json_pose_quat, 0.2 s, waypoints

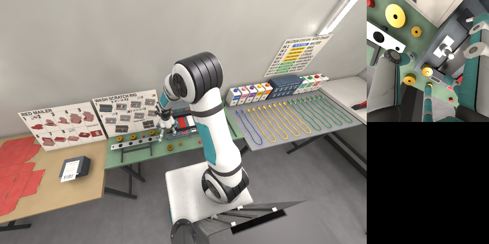R 492 160 83, 0 1 -100, -33 -94 0, 80, tips 0 -48 147, 112 -37 130, 28 39 147, -28 39 147, -113 -37 129. Base. Head -14 54. Camera 13 170 837, 56 -15 -81, -25 -97 0
{"arm": {"position": [0.492, 0.160, 0.083], "rotation": [0.002, -0.986, 0.169, 0.002], "gripper": 0.080, "thumb": [0.000, -0.048, 0.147], "index": [0.112, -0.037, 0.130], "middle": [0.028, 0.039, 0.147], "ring": [-0.028, 0.039, 0.147], "little": [-0.113, -0.037, 0.129]}, "base": [0.000, 0.000, 0.000], "head": [-0.250, 0.950]}

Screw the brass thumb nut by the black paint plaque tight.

{"arm": {"position": [0.493, 0.160, 0.086], "rotation": [0.002, -0.995, 0.101, 0.003], "gripper": 0.081, "index": [0.112, -0.036, 0.130], "little": [-0.112, -0.037, 0.129]}}
